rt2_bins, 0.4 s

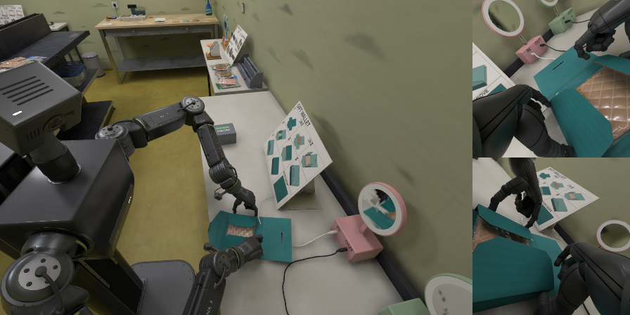R 505 -38 20, 28 19 -94, 77 54 34, 31, tips 14 9 91, 13 70 91, 5 36 63, -8 34 55, -18 33 50. L 495 111 22, -2 -14 -99, -97 26 -1, 48, tips 14 2 103, 13 -80 105, 5 -36 62, -8 -33 56, -18 -33 50. Base. Camera 429 -382 759, 5 74 -67, 100 -6 0

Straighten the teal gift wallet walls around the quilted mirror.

0 153 123 128 127 129 160 156 127 128 128 128 128 128 128 128 128 128 128 128 128 128 128 135 118 128 127 127 161 104 127 128 129 128 128 128 128 128 128 128 128 128 128 128 128 128 128 128
